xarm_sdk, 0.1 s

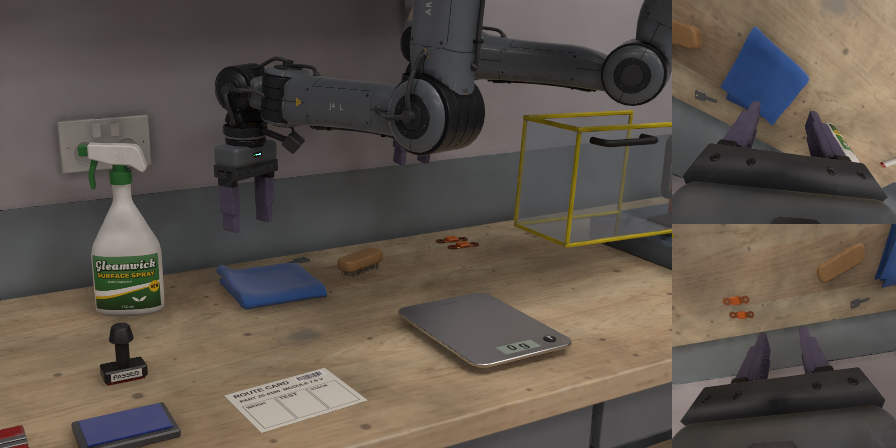R 459 18 186, 10 4 -99, 0 100 4, 42. L 381 378 136, 0 0 -100, -41 91 0, 64. Base. Camera -814 852 510, 85 -45 -29, -47 -88 0
right.set_servo_cartesian([459.1, 18.1, 186.3, 177.7, 5.8, 179.9])
right.set_gripper_position(382)
left.set_servo_cartesian([381.1, 378.0, 136.0, 179.8, -0.2, -156.1])
left.set_gripper_position(582)
base.move(0.0, 0.0, 0.0)

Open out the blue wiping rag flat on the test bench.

right.set_servo_cartesian([456.9, 16.6, 172.5, 177.1, 8.3, 180.3])
right.set_gripper_position(261)
left.set_servo_cartesian([389.2, 363.3, 128.1, 179.8, -0.1, -147.6])
left.set_gripper_position(519)
